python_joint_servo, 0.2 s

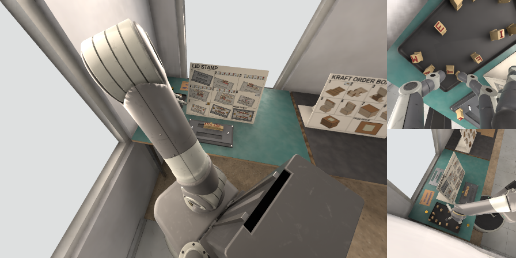R joints -20 23 -43 111 -2 61 53, 526 -156 73, -1 -7 -100, -15 -99 7, 28, tips 0 -27 176, 30 124 157, 0 25 179, -30 123 159. Torso joints 619. Base. Head -42 54. Camera -6 107 678, 43 -40 -81, -68 -74 0
arm.servo_j([-0.352, 0.396, -0.756, 1.933, -0.036, 1.066, 0.918])
arm.gripper.move(0.028)
arm.move_thumb(0.000, -0.027, 0.176)
arm.move_index(0.030, 0.124, 0.157)
arm.move_middle(0.000, 0.025, 0.179)
arm.move_ring(-0.030, 0.123, 0.159)
torso.move(0.619)
base.move(0.000, 0.000, 0.000)
head.move(-0.741, 0.944)

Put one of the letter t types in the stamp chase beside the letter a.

arm.servo_j([-0.349, 0.405, -0.750, 1.944, -0.021, 1.044, 0.921])
arm.move_ring(-0.030, 0.125, 0.157)
